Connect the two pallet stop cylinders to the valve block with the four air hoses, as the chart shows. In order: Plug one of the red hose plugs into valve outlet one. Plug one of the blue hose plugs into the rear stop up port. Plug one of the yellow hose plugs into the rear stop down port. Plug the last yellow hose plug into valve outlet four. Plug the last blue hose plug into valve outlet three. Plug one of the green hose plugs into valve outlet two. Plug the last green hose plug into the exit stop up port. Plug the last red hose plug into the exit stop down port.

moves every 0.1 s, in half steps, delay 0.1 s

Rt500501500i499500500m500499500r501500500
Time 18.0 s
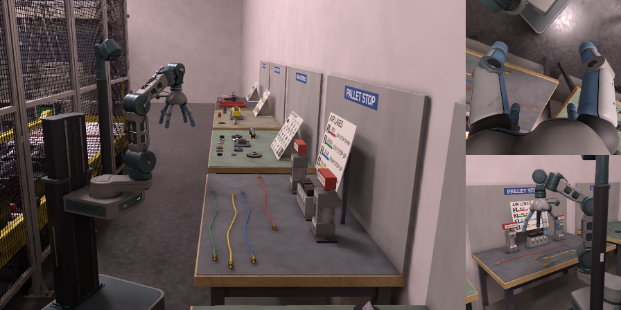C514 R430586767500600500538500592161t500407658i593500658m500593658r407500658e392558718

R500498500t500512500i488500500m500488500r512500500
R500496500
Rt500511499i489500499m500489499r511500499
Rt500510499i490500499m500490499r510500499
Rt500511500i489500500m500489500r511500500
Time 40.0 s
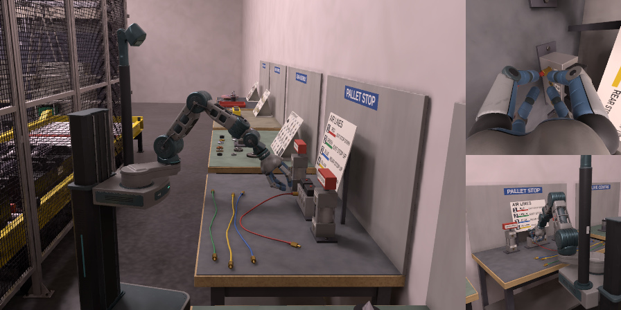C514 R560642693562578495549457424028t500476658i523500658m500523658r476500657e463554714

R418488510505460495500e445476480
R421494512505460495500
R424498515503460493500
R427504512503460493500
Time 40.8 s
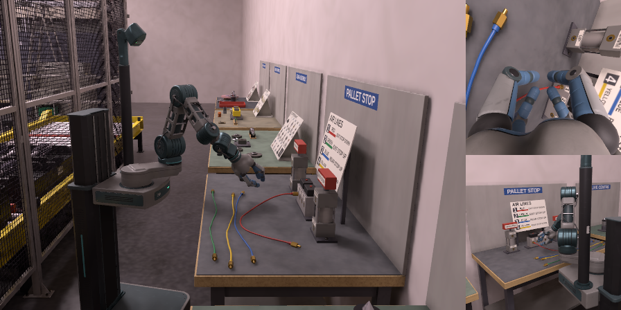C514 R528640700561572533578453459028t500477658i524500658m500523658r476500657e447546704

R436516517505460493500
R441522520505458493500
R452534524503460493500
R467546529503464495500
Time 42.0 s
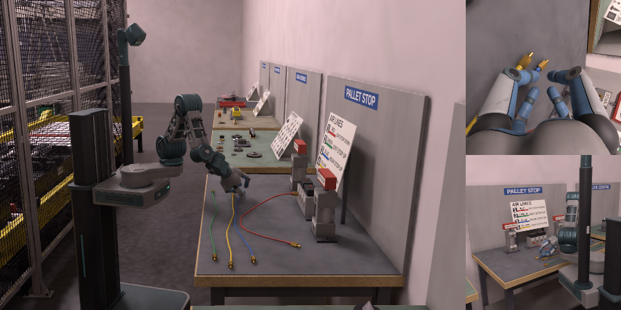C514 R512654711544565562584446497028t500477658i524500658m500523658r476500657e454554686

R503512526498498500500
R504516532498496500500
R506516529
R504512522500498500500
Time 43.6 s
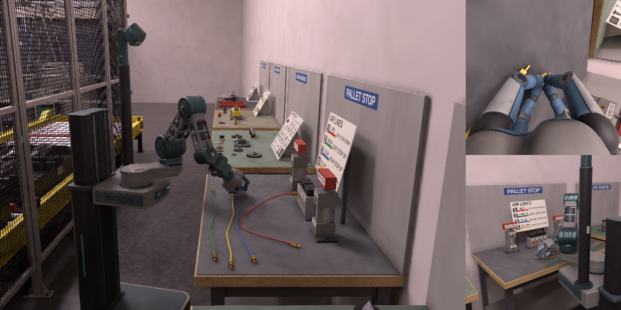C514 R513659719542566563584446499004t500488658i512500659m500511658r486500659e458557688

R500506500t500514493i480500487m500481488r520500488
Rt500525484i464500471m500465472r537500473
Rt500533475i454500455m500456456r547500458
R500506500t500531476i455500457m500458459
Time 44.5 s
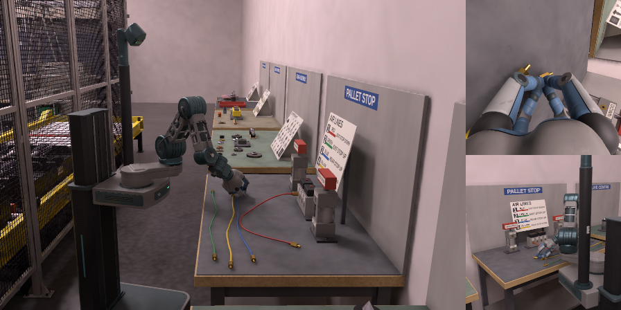C514 R513659719542565563584446499000t500493655i510500658m500507656r489500657e458557688

hold
Rt500501502m500498501r499500500
Rt500509495i478500488m500481489r520500490
R500506502t500506495i481500489m500484490r518500491
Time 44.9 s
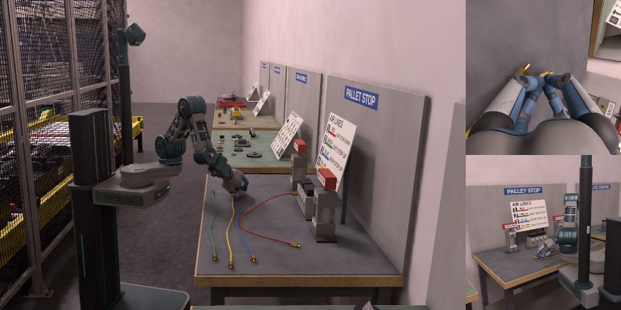C514 R513659719543565563584446499000t500493657i512500660m500510660r485500659e458557688

R500502502t500497498i493500493m500496494r506500495
R500498502t500487500i507500497m500510498r493500498
R500494502t500484501i512500498m500515499r489500499
R499488496t500485502
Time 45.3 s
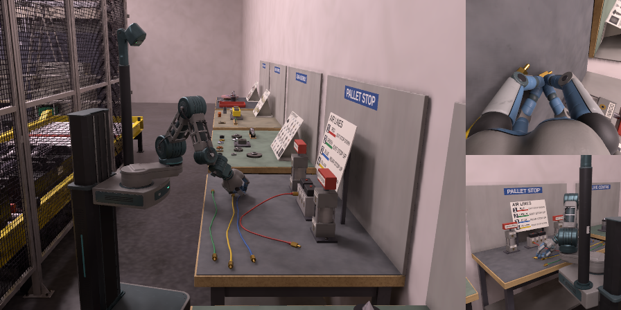C514 R513659719542565563584446499001t500491655i513500658m500510657r486500657e458557688

R496484489t500487503
R493482473t500490503
R489480455t500497501
R489484455t500502500
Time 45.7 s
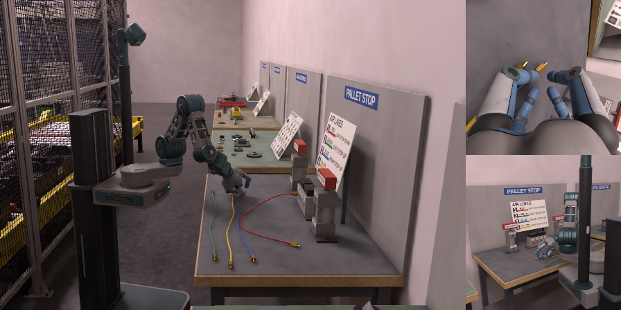C514 R513656717542566562584446499030t500474658i523500657m500523657r477500657e456555688

R493492475
hold
hold
hold
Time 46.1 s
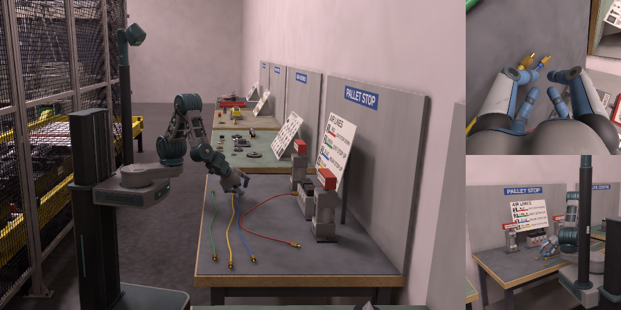C514 R511654711542566563584446499029t500476658i523500657m500524657r477500657e454554686

R502504512
R503508524500498500500
R503512534
R501514535502496500500
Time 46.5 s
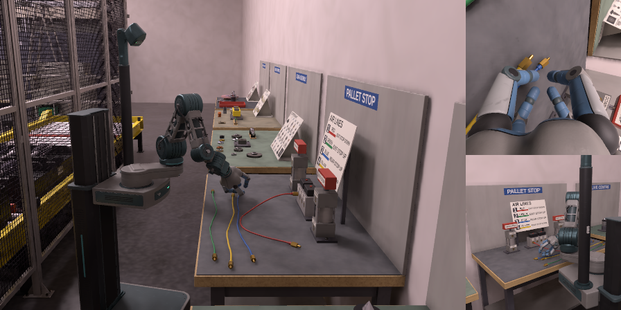C514 R511655713542566563584446499029t500476658i524500657m500524657r477500657e454554687

R500514533
R503514526e505512515
R502510520e501510516
R501510516e504504507
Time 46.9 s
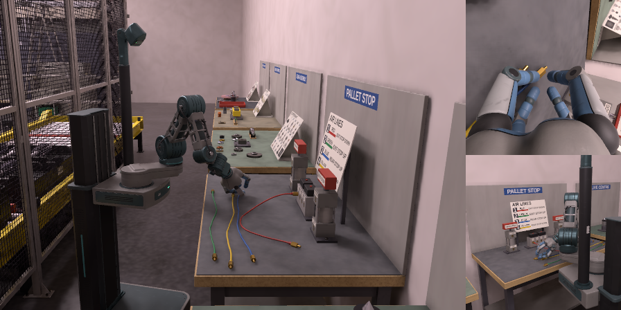C514 R512657720541565564584446500027t500478657i524500657m500524657r477500657e457556689

hold
R502508502t500501502i495500500m500496500r504500500
hold
R504510499500500498500t500502501i495500500m500496500r504500500
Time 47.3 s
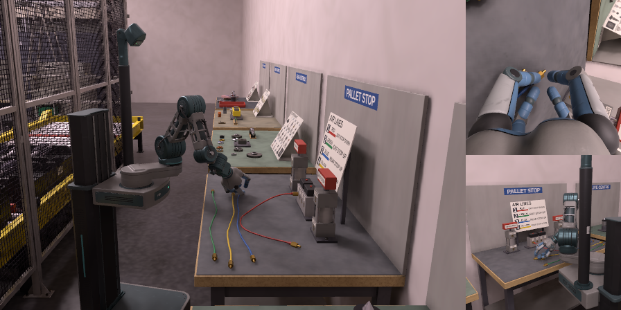C514 R512658722540565564585447501023t500481656i523500658m500523657r477500657e457556690

Rt500503501i495500500m500496500r504500500
R502508500t500503501i495500500m500496500r504500500
R502510500i495500500m500496500r504500500
Rt500503501i495500500m500496500r505500500
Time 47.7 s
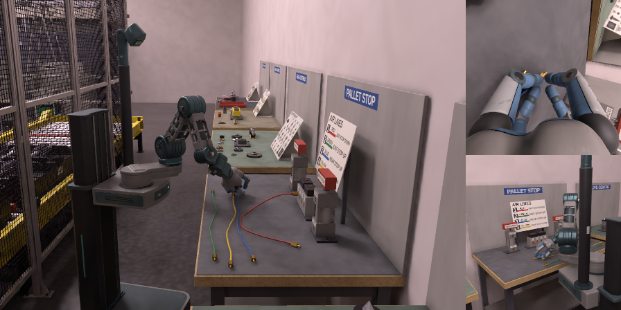C514 R512658722540565564585447501012t500487657i517500658m500518657r481500657e457557690

Rt500503501i495500500m500496500r501500500
R502510500t500504501i494500500m500496501r500500499
Rt500505499i494500499m500495500r500500499
Rt500505499i493500499m500495500
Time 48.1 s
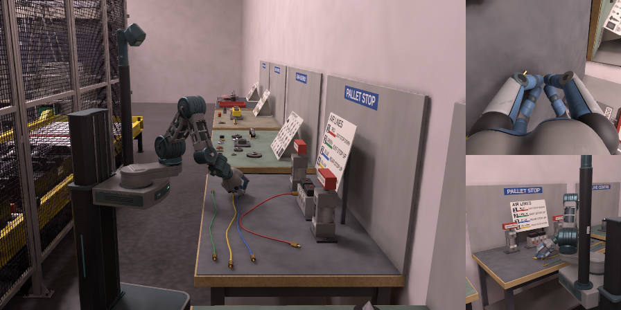C514 R512659722541565564584446501005t500490658i513500658m500514657r482500658e457557690

Rm500494500
Rm500494499
R502510498t500514492i478500487m500481489r518500491
Rt500525482i462500470m500466472r535500476
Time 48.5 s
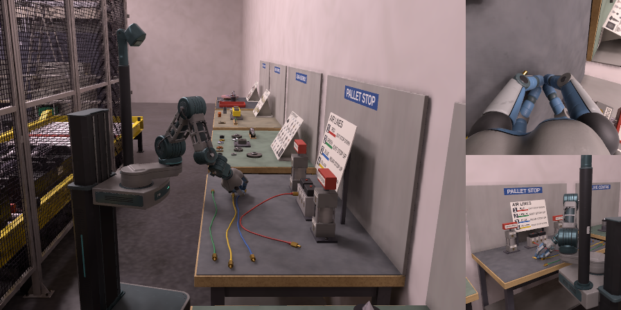C514 R512659722541565564584446501001t500491659i512500660m500511659r481500658e458557689

Rt500534473i451500454m500456457r546500462
Rm500459459
Ri453500455m500460462
Rt500532475m500461462
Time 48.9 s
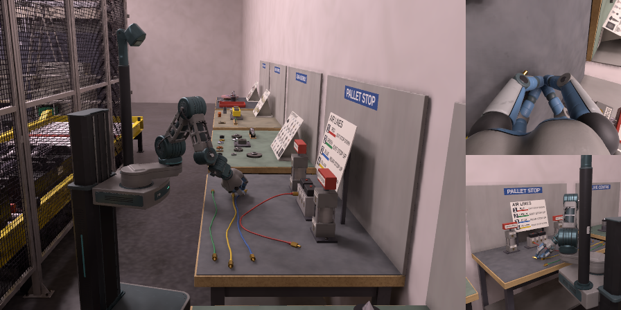C514 R512659722541564564584445501000t500492657i510500659m500505655r481500658e458557689

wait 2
R500506500t500528478i457500460m500465467r543500466
R500502500t500512489i476500480m500483485r527500483
R500498500t500491498i503500495m500508499r500500498
R500494498t500484501i513500499m500517502r488500503
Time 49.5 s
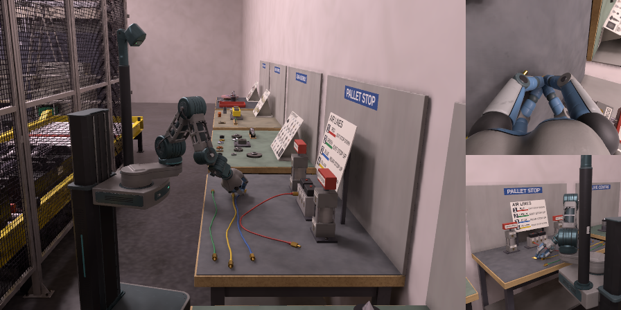C514 R512659722541565564584446501000t500493656i510500658m500506655r489500654e457557689

R498486492
R496482482t500488503m500512503
R493480465
R489482453t500499501
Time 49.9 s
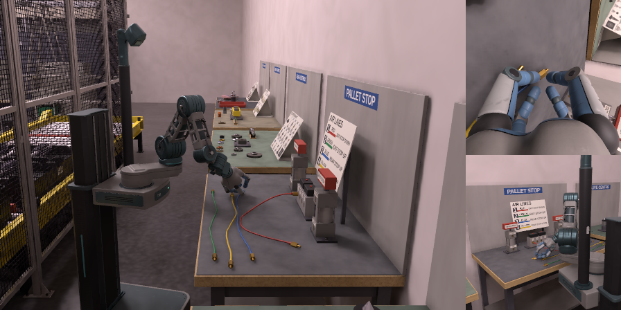C514 R512657720541565564584446501025t500477657i522500657m500521657r478500657e456555690

R491488465t500501500
R497496486
hold
R500500500
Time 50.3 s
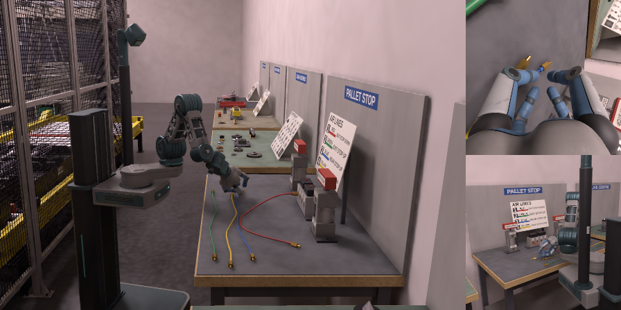C514 R510654714541565564584446501028t500476658i523500657m500523657r477500657e454554687

hold
R502504508500504500500
R507510523500508500500
R509516537500512500500
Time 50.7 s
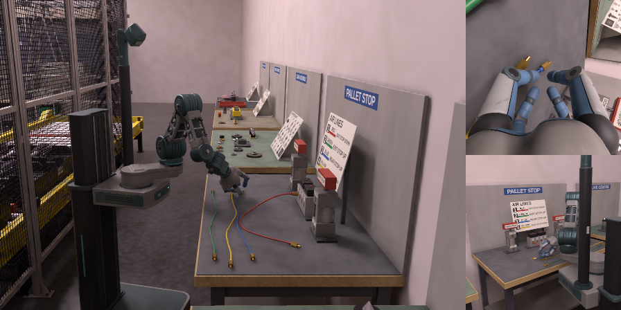C514 R511655715542565563584446499028t500476658i523500657m500523657r477500657e454554687

R510518541500514500500
R509516535500512500500
R507512527498508500500
R505508517
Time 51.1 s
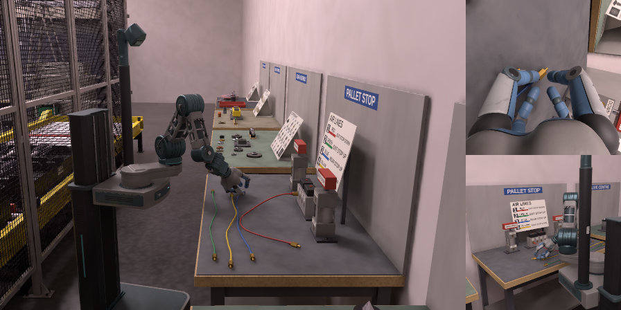C514 R513658722547565560584446492028t500477658i523500657m500523657r477500657e455555691

R504504507500500500500
Rt500505500i495500500m500496500r504500500
R500502498
R500504500t500505500i495500500m500496500r504500500
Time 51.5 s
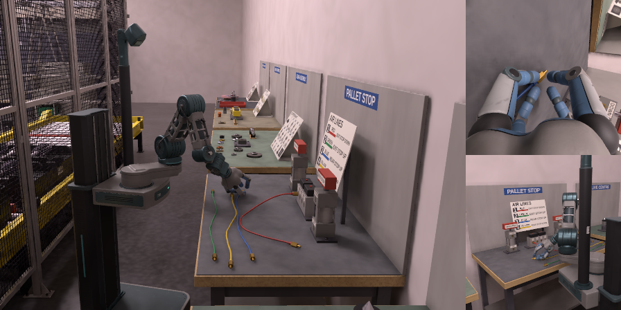C514 R514659724547565559584446492024t500479658i522500658m500522657r478500657e456555693

R500504500t500505500i495500500m500496500r504500500
R500504498t500505500i495500500m500496500r504500500
R500504500t500506500i495500500m500496500r504500500
R500504500t500500499i495500500m500495500r505500500
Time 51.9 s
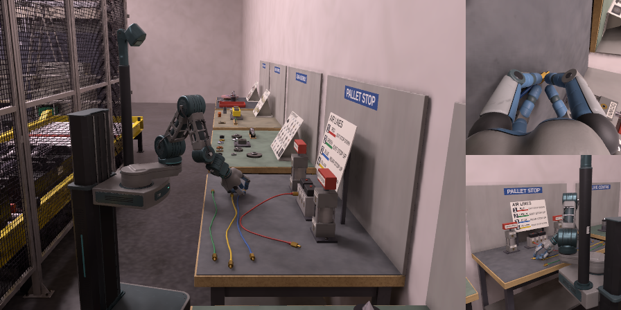C514 R514660724547565559584446492014t500484658i516500658m500517657r482500657e456556692

R500504500t500499499i495500500m500495500r505500500
Ri495500500m500495500r506500499
Ri495500500m500495500r507500499
Ri494500499m500495500r507500499
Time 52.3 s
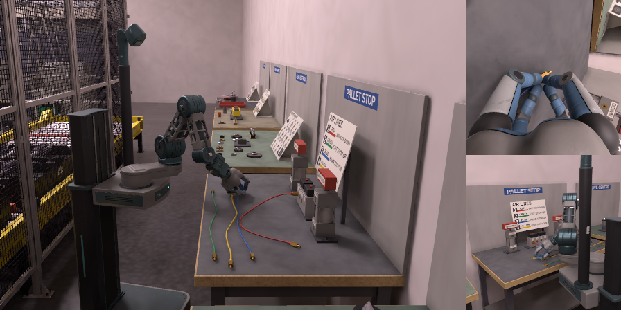C514 R514660724548565559584446492010t500484657i511500658m500513658r485500658e457556692

R500504502i495500499m500494499r507500499
Rm500494499r508500498
Rt500505498i489500494m500489494r512500494
hold
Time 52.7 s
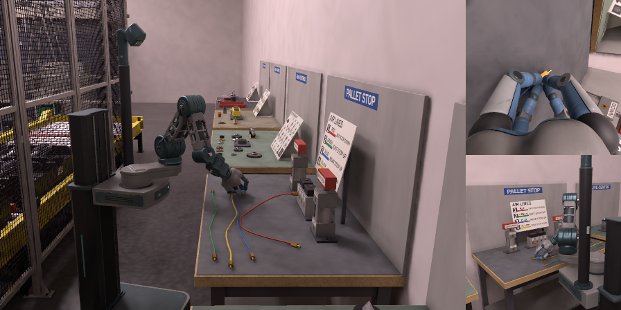C514 R514660724548565559584446492009t500484657i510500659m500511659r487500660e457556692

Rt500505498i488500494m500489494
R500504500
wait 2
R500502500t500503498i491500495m500492495r509500495
R500498500t500499499i500500497m500500497r501500497
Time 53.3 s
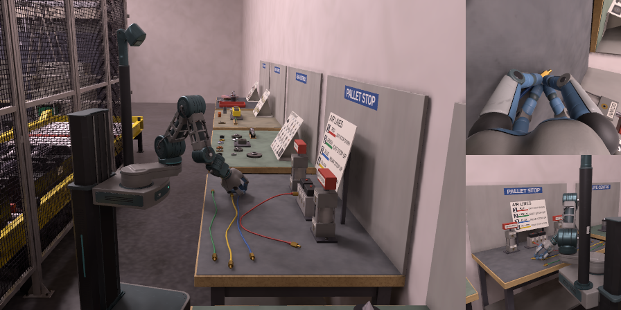C514 R514660724548565559584446492007t500485657i509500659m500511658r488500659e457556692

R500494502t500493501i511500499m500510499r492500499
R500490500t500492501i514500499m500512499r488500500
R497486495t500493501r489500501
R493482483
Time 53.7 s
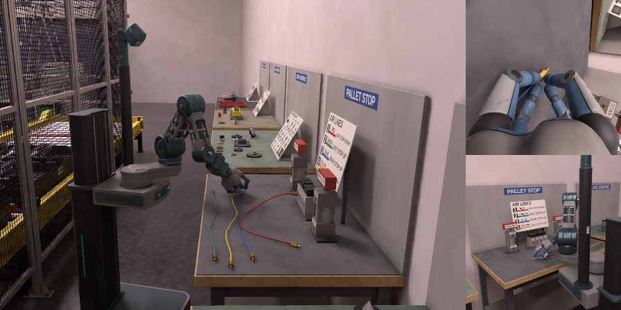C514 R514659724547565559584446492019t500479657i517500657m500517657r483500657e456555693

R487480466t500499500
R485480454
R489488465
hold
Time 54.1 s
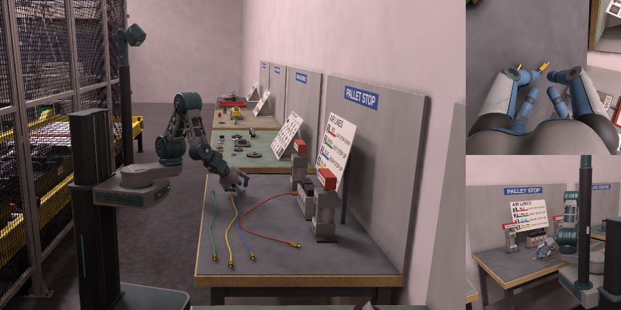C514 R511655718548565559584446492028t500476657i523500657m500523657r477500658e452553691

R500500500
hold
hold
R505492503498498502500
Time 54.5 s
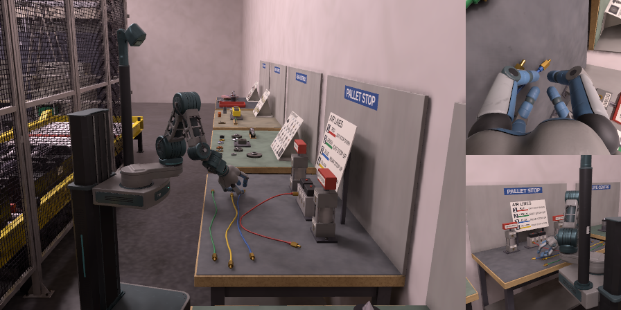C514 R511654716547565559584446492028t500476657i523500657m500523657r477500658e452552690

R509486506496498503500
R512494508495496503500
R509508506496496503500
hold
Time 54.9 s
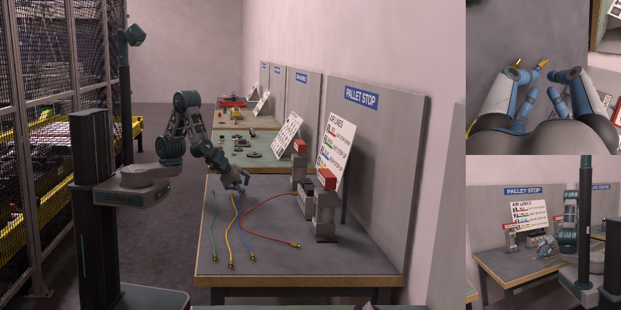C514 R512653717545568558585448495028t500476657i523500657m500523657r477500658e452551693

R502504502
hold
hold
hold
R500506512
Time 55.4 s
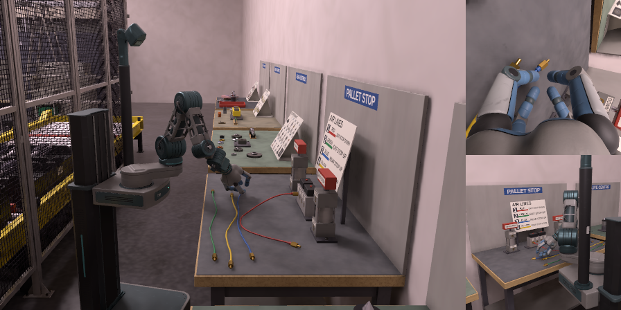C514 R513654717544568558585448496028t500476657i523500657m500523657r477500658e453552693

R503514524
R504518532498498500500
R506516529
R505512525
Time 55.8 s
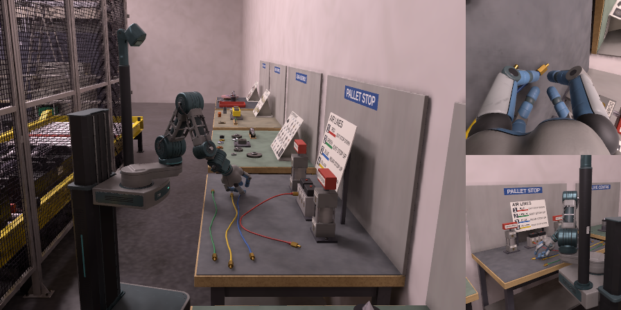C514 R513656722544568558585448496028t500476657i523500657m500523657r477500658e455553694

R504508518
R502504508
R500502502t500505500i495500500m500496500r506500499
R500502500
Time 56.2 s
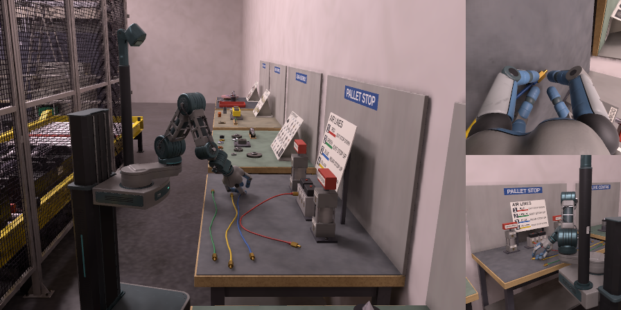C514 R514658725544568558585448497028t500476657i523500657m500523657r477500658e456554696

R500502500t500505500i495500500m500496500r506500500
R500504500t500505500i495500500m500496500r504500500
R500504500t500505500i495500500m500496500r504500500
R500504500t500499500i495500500m500496500r505500500
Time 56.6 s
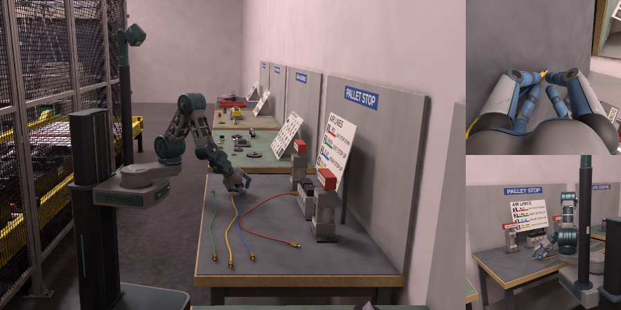C514 R514659726544568558585448497018t500482658i518500657m500519657r483500657e457554696

R500504500t500498500i495500500m500496500r505500500
R500504500i495500500m500496500r505500500
Ri495500500m500496500r506500500
Ri495500500m500495500r506500500
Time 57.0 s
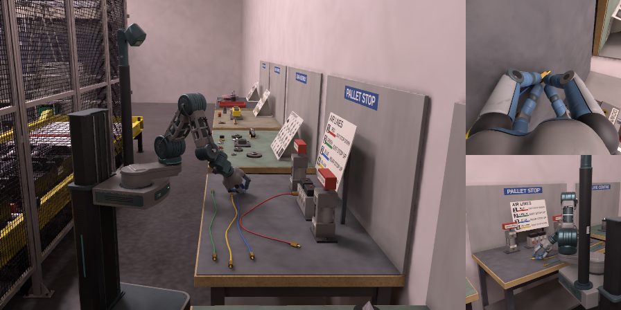C514 R514660726544568558585448497014t500482658i512500658m500514657r487500658e457555695

R500502500i494500500m500495500r506500499
Rm500494500r506500499
R500504500m500493499
Rt500506497i489500494m500490494r511500494
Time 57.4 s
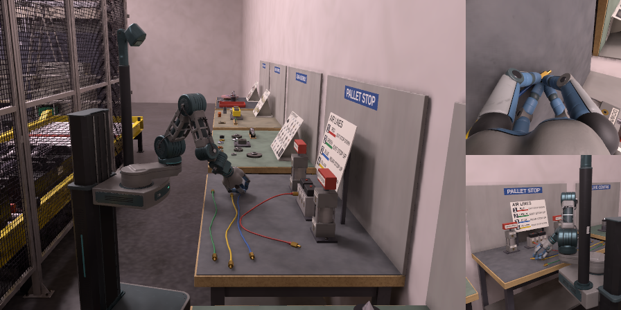C514 R514660725544568558585448497012t500481658i510500659m500513659r490500659e457555695

hold
hold
hold
Rm500490495
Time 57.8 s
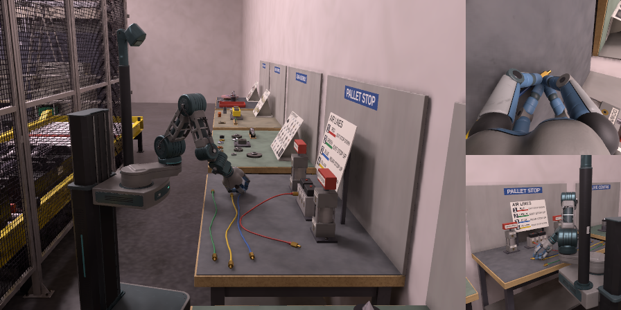C514 R514660725544568558585448497009t500484656i509500659m500512658r492500658e457555695

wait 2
R502502500t500502499i492500495m500492496r507500496
R502498500t500498500i501500497m500500498r498500498
R500494500t500494501i511500499m500508499r489500499
R500490500t500493501i515500499m500511499r485500499
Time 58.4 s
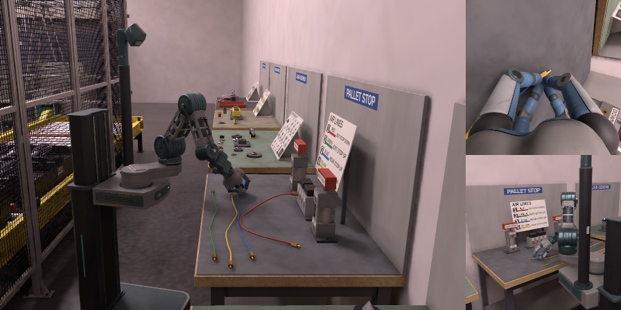C514 R514659725544568558585448497011t500483656i510500657m500513658r490500657e457555695

R497486495t500494501r488500500
R495482483
R491478463t500499500
R487480454
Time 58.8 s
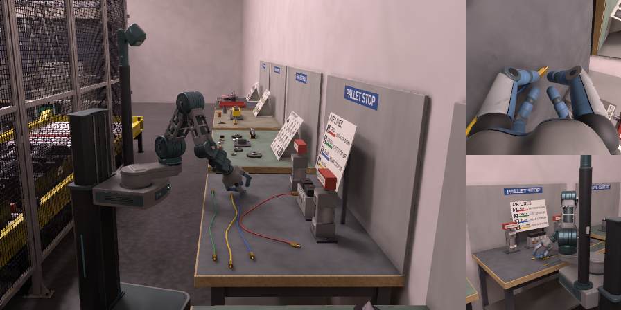C514 R514656723544569558585448497028t500476657i523500657m500523657r478500657e455553696

R489488467
R496496489
hold
hold
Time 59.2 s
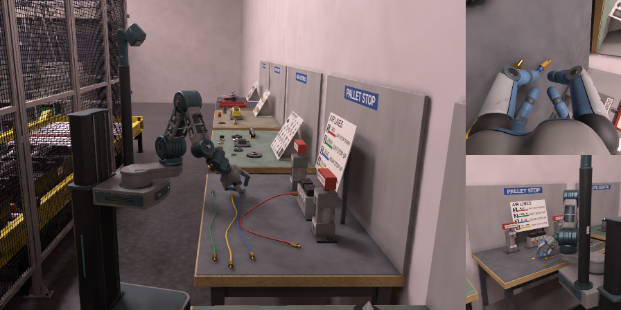C514 R512654718544568558585448497028t500476657i524500657m500524657r477500657e452551693

hold
R505506513502502500500
R509512527504502497500
R511516536504502497500
R511516535
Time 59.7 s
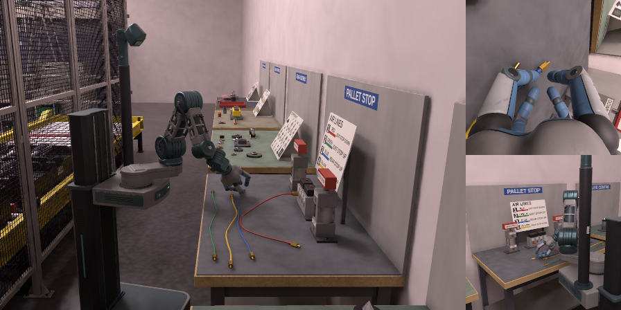C514 R513655720545567559585448495028t500476657i524500657m500524657r477500657e454552693

R508514529502502500500e511510512
R506510519e508512509
Re501504506
Rt500504500i496500500m500496500r504500500
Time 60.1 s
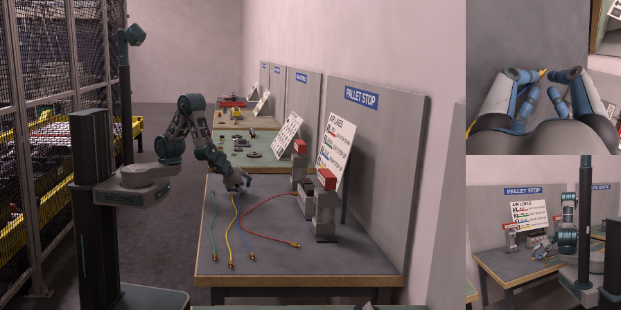C514 R515658726546566559585447493028t500476657i524500657m500524657r477500657e457555695

R500502498
R500504500t500504500m500496500
Rt500504500i496500500m500496500r504500500
R500504500t500504500i496500500m500496500r504500500
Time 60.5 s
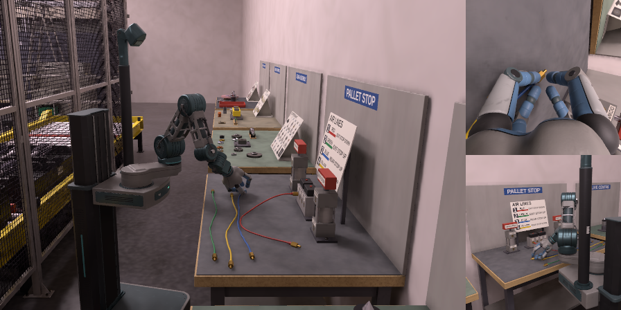C514 R515659726546566559585447493021t500480657i520500657m500520657r480500657e457555695

R500504500t500504500i496500500m500496500
R500504500t500499500i496500500m500496500r504500500
Rt500499500i496500500m500496500r504500500
Ri496500500m500496500r504500500
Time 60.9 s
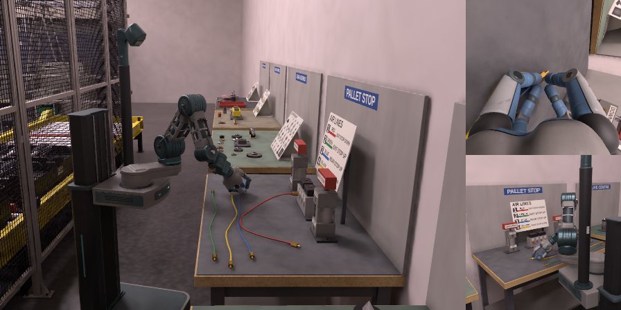C514 R515659726546566559585447493014t500483658i516500657m500516657r484500657e457555695

R500502500i496500500m500496500r504500500
Ri496500500m500496500r505500500
R500502500i496500500m500495500r505500500
Ri495500500m500495500r506500500
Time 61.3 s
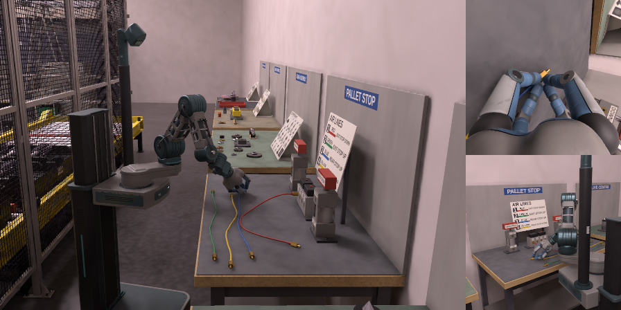C514 R515659726546566559585447493011t500482657i512500657m500512658r487500658e457556695

Ri495500500m500494499r507500499
Rt500501500i498500499m500496498r504500498
R500504502t500506498i490500495m500489494r511500494
Rt500507497i490500494
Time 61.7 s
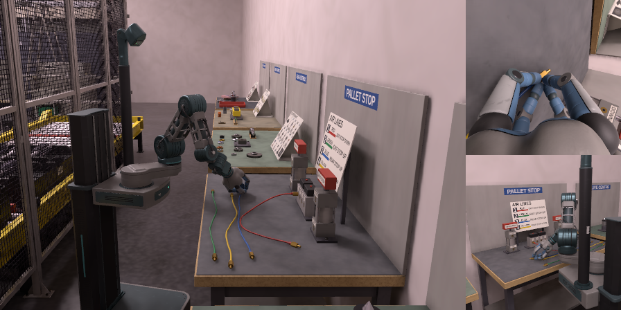C514 R515659726546566559585447493011t500482658i511500659m500511659r489500659e457556695

hold
Rm500489494
hold
Rt500505498i490500495m500488494r511500494
Ri489500494m500487493r512500493
Rt500506497i488500493m500485492r514500492
Rt500507496i486500492m500484491
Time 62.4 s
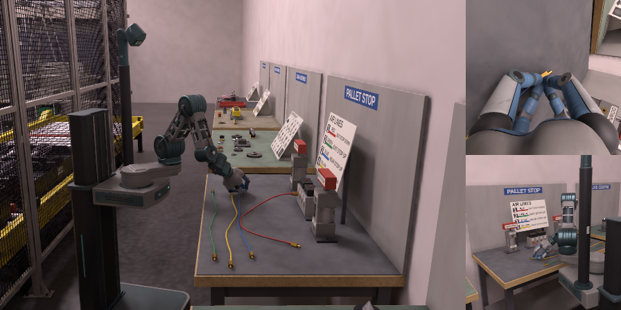C514 R515660726546566559585447494007t500485657i509500658m500511658r491500658e457556695

Rt500508496i485500491m500483490r516500491
R500500500t500509496i484500491m500482490r517500490
Ri483500490m500481489r518500489
Rt500510495i482500489m500480488r519500488
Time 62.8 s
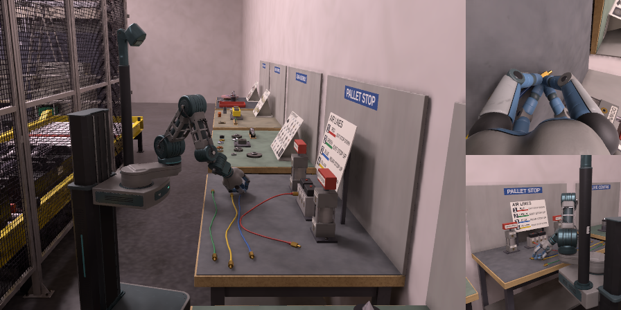C514 R515660726546566559585447494007t500485657i509500657m500510658r491500658e457556695

Rt500511494i481500488m500479487r520500487
R500498500t500512494i480500488m500477487r522500487
R502484502i479500487m500476486r523500486
R505466503500504500500t500513493i478500486m500475485r524500485
R511452506500514502500t500514492i477500485m500474483r525500484
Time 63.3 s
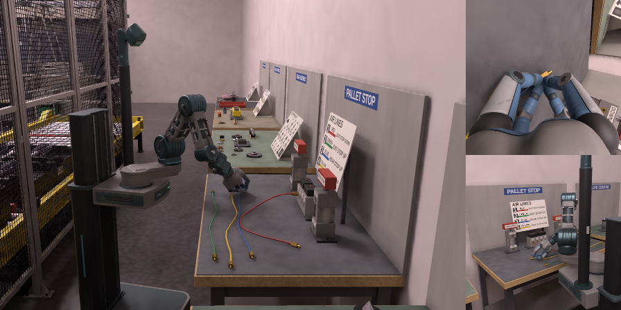C514 R515658726546566559585447493006t500485657i508500657m500510658r491500658e457555695

R520446510498524502500
R529450515499532504500t500515491i475500483m500472481r527500482
R534456518499536504500t500516491i474500482m500471480r528500481
R538466517497538505500t500517490i473500481m500470479r529500479
